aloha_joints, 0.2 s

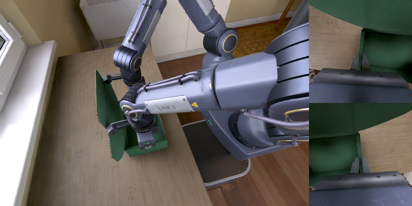R joints -9 39 15 98 -39 61 46, 463 -104 77, 0 -10 -99, 0 -99 10, 9. L joints -14 37 6 99 -34 58 41, 462 113 78, 0 11 -99, 0 -99 -11, 9. Torso joints 480. Base. Camera 460 332 612, -10 -58 -81, -97 24 -5
[-0.250, 0.651, 0.108, 1.721, -0.590, 1.021, 0.721, 0.08, -0.158, 0.679, 0.258, 1.706, -0.679, 1.069, 0.799, 0.08, 0.480, 0.000, 0.000, 0.000]

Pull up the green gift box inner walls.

[-0.227, 0.642, 0.122, 1.725, -0.568, 1.003, 0.698, 0.06, -0.132, 0.670, 0.272, 1.714, -0.662, 1.046, 0.770, 0.06, 0.480, 0.000, 0.000, 0.000]
